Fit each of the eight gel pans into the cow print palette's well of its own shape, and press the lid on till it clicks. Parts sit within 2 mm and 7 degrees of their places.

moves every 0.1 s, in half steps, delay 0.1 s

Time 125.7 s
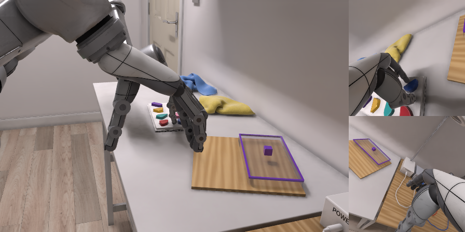C521 R492553361500600501599500512104t509490633i525612635m507613635r489613631e426536286 L509600500503600502427504432019t514475635i517428635m507452568r489454560e438504540

L480492476m500501507r500502506
L485506483i499498500m500502508r500503507
L492512495m500500504r500502507
L498510502m500500502
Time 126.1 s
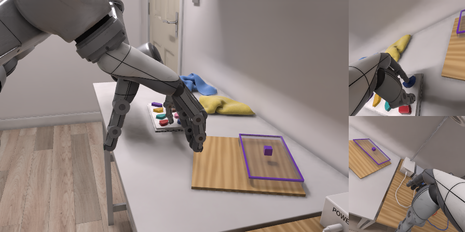C521 R492553361500600501599500512104t509490633i525612635m507613635r489613631e426536286 L506599496503600502427504432018t515474635i516426635m507454575r489457567e438503538

Li500499501m500500502r500500503
hold
Lm500500502
L498502504m500500502
L498492502
L502478498498502502500m500499502e495486494
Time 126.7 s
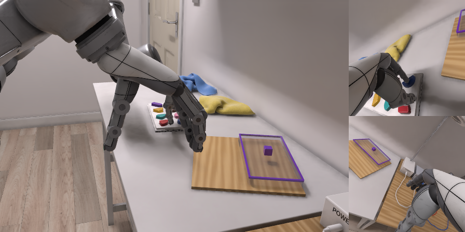C521 R492553361500600501599500512104t509490633i525612635m507613635r489613631e426536286 L507599497503600503427504432017t515474635i516427635m507454578r489457571e438503538

L511454489498506500500
L524442474500512500500
L548450452500522500500r500500501
L570468434500532500500e534500453
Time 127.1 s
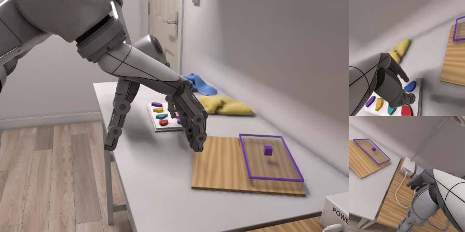C521 R492553361500600501599500512104t509490633i525612635m507613635r489613631e426536286 L509591494503600502424503435018t515474635i516425636m507453580r489457571e436499537

L585486423500536500500e545512445
L589494417500538500500e551524444
L591496415498540498500e553532442
L591494413498540496500e553534440
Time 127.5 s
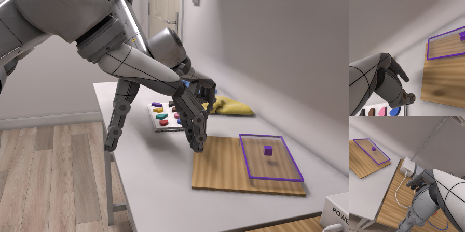C521 R492553361500600501599500512104t509490633i525612635m507613635r489613631e426536286 L526588478502600502411502455018t515474635i516425636m507453580r489457571e444500526

L591494415498540496500e551538438
L589494417498540498500
L587494419498538498500
L583494423498536496500
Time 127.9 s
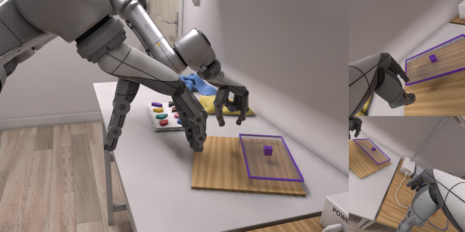C521 R492553361500600501599500512104t509490633i525612635m507613635r489613631e426536286 L545587460502600501402502482018t515474635i516425636m507453580r489457571e454507513

L572496432498532496500
L559498443498526496500
L541502461498518496500e522538452
L524508478498510498500
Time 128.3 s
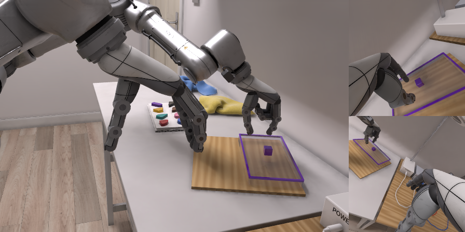C521 R492553361500600501599500512104t509490633i525612635m507613635r489613631e426536286 L560586445502600500400502505018t515474635i516425636m507453580r489457571e462518500

L509512491
L500516498500502498500
hold
L498504502
